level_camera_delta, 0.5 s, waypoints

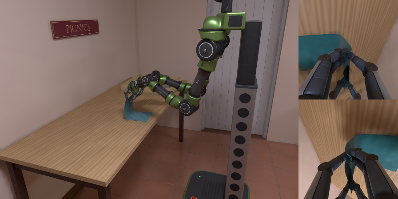R -136 573 1695, -50 86 11, 81 51 -28, 0, tips 0 -6 146, 12 5 147, -12 5 148. L -178 568 1577, -44 87 24, -81 -50 32, 0, tips 0 5 147, 12 -6 147, -12 -6 148. Base. Camera 726, -1 34 94, 100 3 0

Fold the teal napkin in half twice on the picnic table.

R533510490501500500500t500518491i500488494m500484492 L533511490500500501501t500481491i500514494m500515493 B500500500
